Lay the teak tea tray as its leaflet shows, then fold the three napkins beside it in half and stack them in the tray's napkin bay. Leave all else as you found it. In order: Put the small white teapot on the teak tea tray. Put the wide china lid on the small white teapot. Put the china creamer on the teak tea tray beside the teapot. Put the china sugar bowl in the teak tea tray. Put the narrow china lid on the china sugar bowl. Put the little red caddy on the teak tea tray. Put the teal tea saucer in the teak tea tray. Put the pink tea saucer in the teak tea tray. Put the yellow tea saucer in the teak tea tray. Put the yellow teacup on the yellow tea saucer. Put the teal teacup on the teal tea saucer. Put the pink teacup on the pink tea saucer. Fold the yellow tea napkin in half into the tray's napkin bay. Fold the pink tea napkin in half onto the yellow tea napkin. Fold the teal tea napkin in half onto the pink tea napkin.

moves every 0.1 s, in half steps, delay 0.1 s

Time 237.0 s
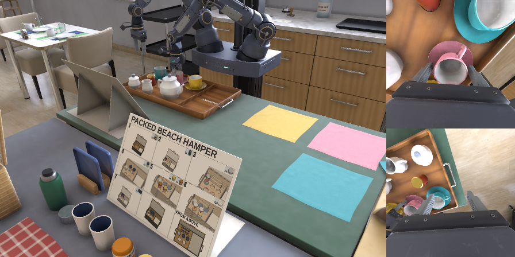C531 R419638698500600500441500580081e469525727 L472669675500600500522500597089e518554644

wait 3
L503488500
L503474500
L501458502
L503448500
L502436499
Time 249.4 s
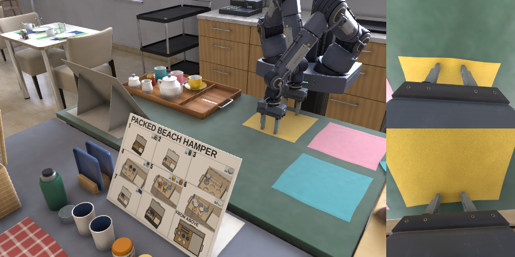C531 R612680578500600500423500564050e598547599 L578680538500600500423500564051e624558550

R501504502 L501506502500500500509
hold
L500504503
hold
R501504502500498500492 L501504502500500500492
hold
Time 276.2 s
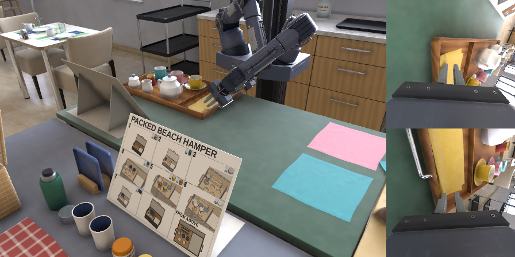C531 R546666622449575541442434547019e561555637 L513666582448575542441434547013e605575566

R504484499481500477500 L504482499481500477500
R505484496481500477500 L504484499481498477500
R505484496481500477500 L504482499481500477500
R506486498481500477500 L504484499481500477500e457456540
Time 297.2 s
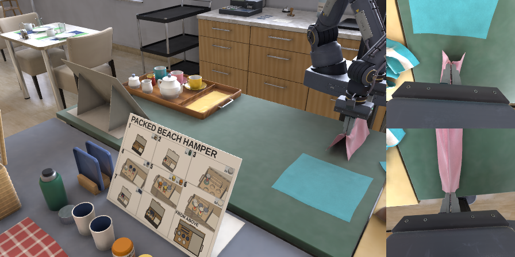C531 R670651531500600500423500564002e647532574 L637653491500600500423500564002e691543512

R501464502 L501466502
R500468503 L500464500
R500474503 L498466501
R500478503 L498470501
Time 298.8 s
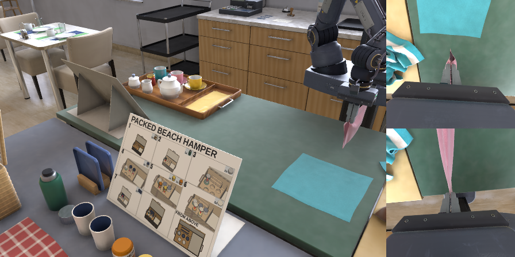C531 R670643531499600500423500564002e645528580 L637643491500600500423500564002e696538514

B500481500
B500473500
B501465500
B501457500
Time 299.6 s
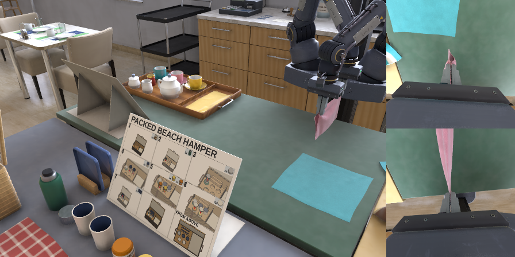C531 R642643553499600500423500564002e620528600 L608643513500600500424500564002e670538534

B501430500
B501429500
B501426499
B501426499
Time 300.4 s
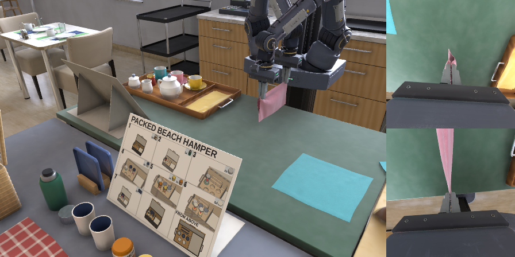C531 R596643588500600499423500564002e572528637 L563643548500600500424500565002e622538571

B501434500
B500438500
B500445499
B500451499
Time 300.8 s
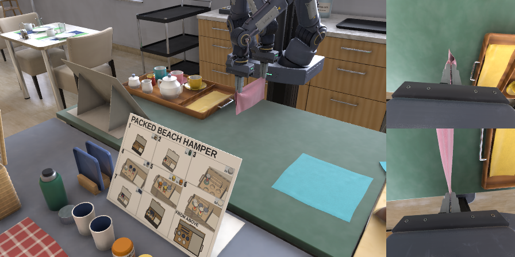C531 R576643604500600499423500564002e552528653 L543643565500600500424500565002e602538587

B501457500
B501464500
B501472500
B500481500
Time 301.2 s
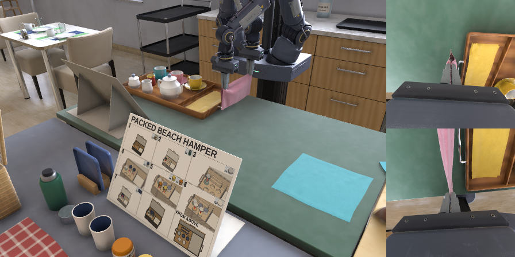C531 R564643613500600499423500564002e540528662 L530643574500600500424500565002e590538597

B500489500
hold
hold
hold
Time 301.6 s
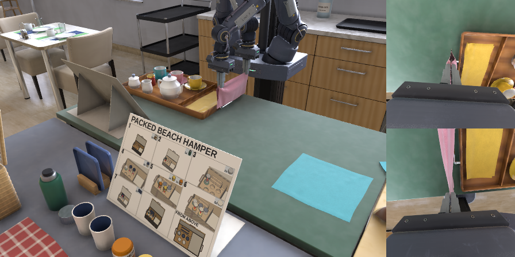C531 R562643615500600499423500564002e538528664 L529643575500600500424500565002e587538598

hold
hold
hold
hold
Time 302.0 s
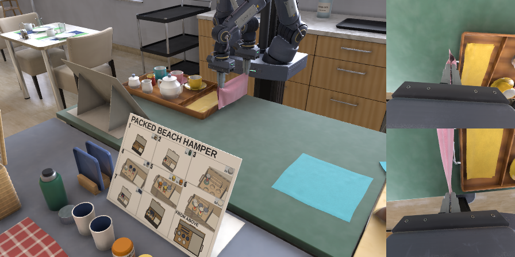C531 R562643615500600499423500564002e538528664 L529643575500600500424500565002e588538598

hold
hold
hold
hold
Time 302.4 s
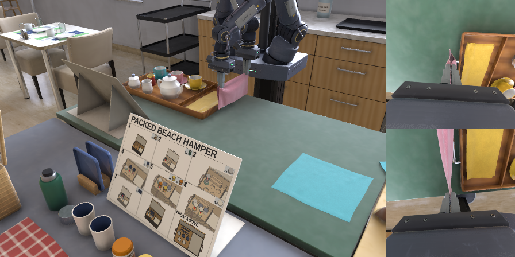C531 R562643615500600499423500564002e538528664 L529643575500600500424500565002e588538598

hold
hold
hold
hold
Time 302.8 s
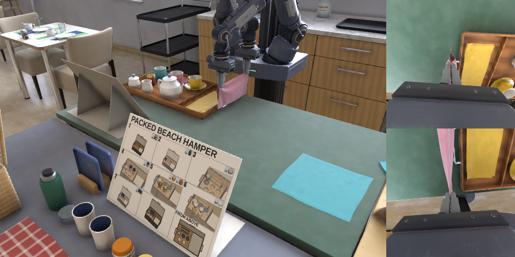C531 R562643615500600499423500564002e538528664 L529643575500600500424500565002e588538598

hold
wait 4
R495498507 L494498505
R489498512502500499500 L489498509
R480500516 L481498515
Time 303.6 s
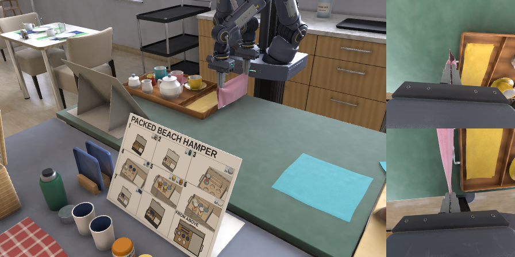C531 R561643616500600500423500564002e537527665 L528643576500600500424500565002e587538599

R474500519 L474498519
R466498525 L466498522
R461498529 L462498526
R458498531 L459498528500498500500
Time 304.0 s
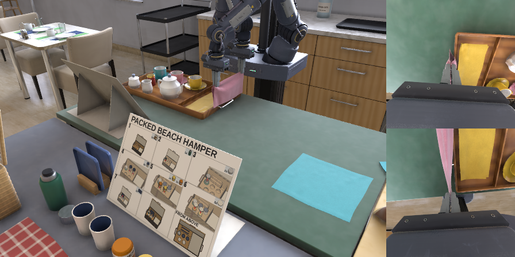C531 R553643621500600500423500564002e533526668 L520643581500600500424500565002e582540600

R457498530 L457498530
R459498528 L459498528
R459500528500498500500 L459498528
R457500530 L460498527498498501500
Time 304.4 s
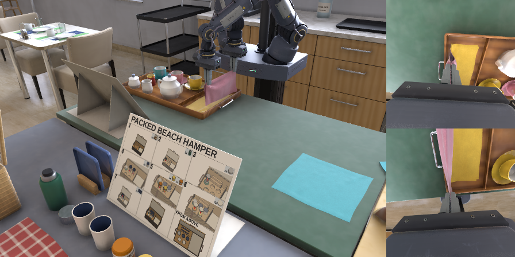C531 R545643626500600500423500564002e527524673 L512643586501600500423500564002e576542603

R457498530 L460498527
R457498530 L457498527
R459498528 L457498527
R459500528 L460498527
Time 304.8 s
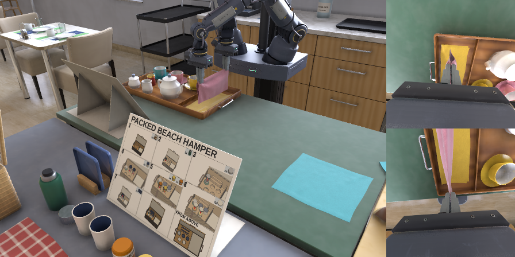C531 R536643631501600500423501563002e522523679 L503643591500600500423500563002e570545606

R459498528501498502500 L459498528
R460498530 L459498528
R460500530 L460500527500498500500
R461506529500500500500 L463506525
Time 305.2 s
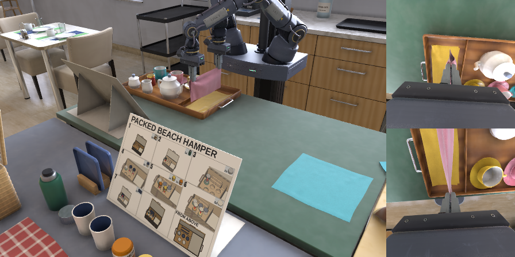C531 R527643637500600500422500563002e518522684 L495643597501600500422501563002e564549610

R466512525 L466512525
R474516521 L474516521500500503500
R481518518 L480518516
R487518513 L487516513
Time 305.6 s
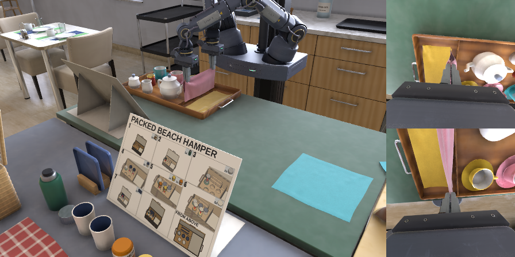C531 R520647642500600500422500563002e515523685 L488647601500600500422500563002e559553612

R492514509 L491512508
L495506504
L501502502
R509502495503500503500 L509502495503500503500
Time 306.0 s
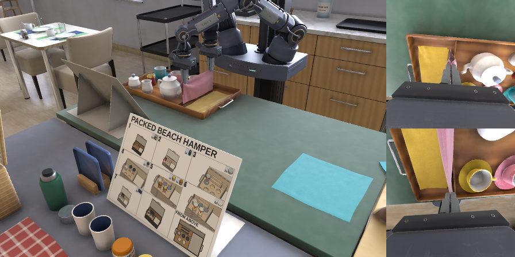C531 R519648643500600500422500563002e515523684 L487648602500600500422500563002e557555613

R515506490505500506500 L515506490505500506500
R520510486508500509500 L519510485508500509500
R520512486506500511500 L520510486508500509500
R520514486509500511500 L520512486507500512500
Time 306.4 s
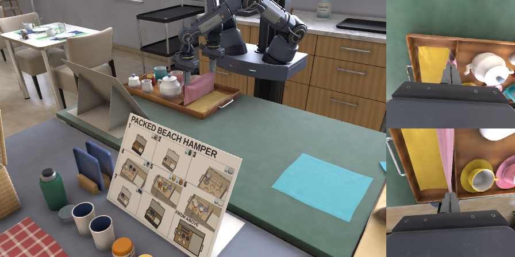C531 R522650640495600504422493563002e520524677 L490650600495600505422493563002e561553608

R521514488509500511500 L520512486507500512500
R520514486510500512500 L520514486510498512500
R520514486510500512500 L520514486510500512500
R520516486510500512500 L521516485511500514500
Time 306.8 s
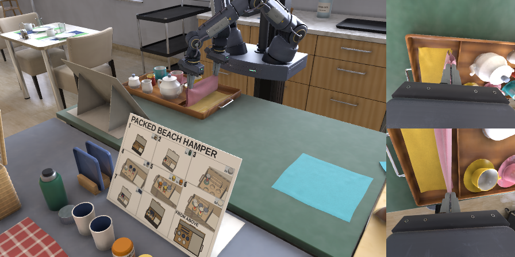C531 R527654637485598512424481562002e527527668 L494654596485598512424481562002e567552602

R520516486511500514500 L520516486511500514500
R518518488511500514500 L518518488511500514500
R518518488511500514500 L516516487511500514500
R518518491511498514500 L516516487511500514500
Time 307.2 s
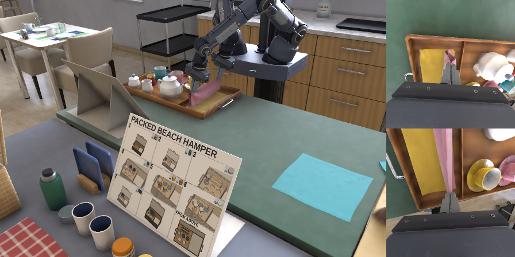C531 R530657634477595519426470560002e536532658 L498657594477595519426470560002e573554593

R518518491511498514500 L515516490513500516500
R515518490511500514500 L515518490511500517500
R514518491511500514500 L514518491511500517500
R512518493513500516500 L512518493511500514500
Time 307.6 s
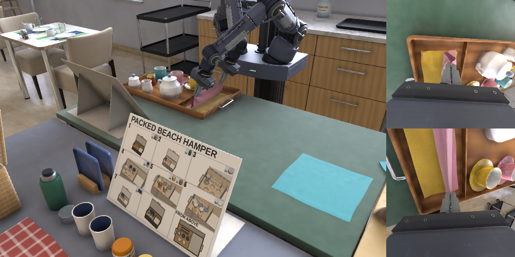C531 R533662632466590528430456556002e545538651 L501662591465589528431455556002e581558584

R511518494511500514500 L512518493511500514500
R511518494511500514500 L511518494511500514500
R509518495510500515500 L508518494511500514500
R510516497510500515500 L509516495511500514500
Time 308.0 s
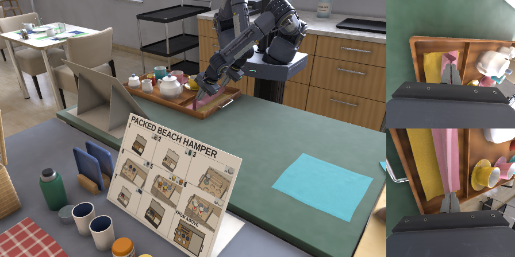C531 R535665630457584534434445552002e552546644 L503665590458584534435446553002e588566576

R509516498510500512500 L509516495511500514500
R507514497509500511500 L507514497510500512500
R507514497509500511500 L505514496509500511500
R506514498509500511500 L505512496507498512500
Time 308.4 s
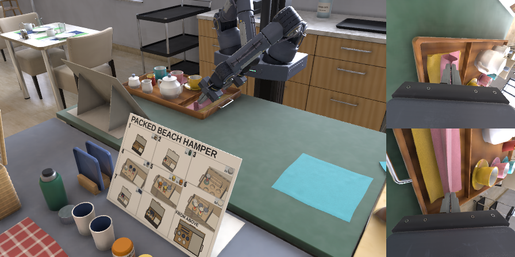C531 R537668629450577540440436548002e558553640 L504669589451577540440436548002e594574570

R504514499509500511500 L506512498507498512500
R504512499508500509500 L506510498508500509500
R504508499506500508500 L503508497506500508500
R503504500
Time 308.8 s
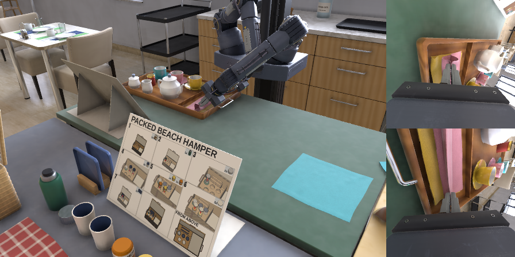C531 R538671628445571544445429544002e562559637 L506671587445571544445429544002e599581567

hold
hold
hold
hold
hold
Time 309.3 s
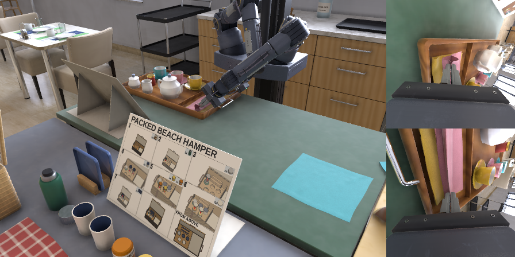C531 R538671628445571544445429544002e562560637 L505671587445571544445429544002e600582566

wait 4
R504500502 L503498500
R509500498500502500500 L507498497
R511498494 L511500494
R511498494500500500514 L511500494500500500515
R507500497500500500510 L508498494500500500510
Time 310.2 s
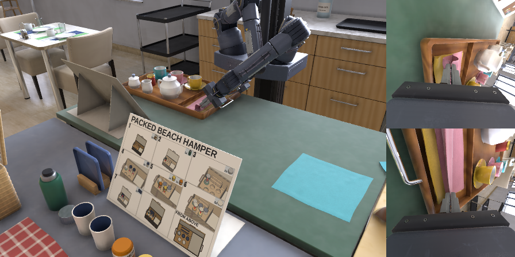C531 R539671626445571544445429544002e563561637 L507671586445571544445429544002e602582566

R506500498 L505498496
L503498497
hold
hold
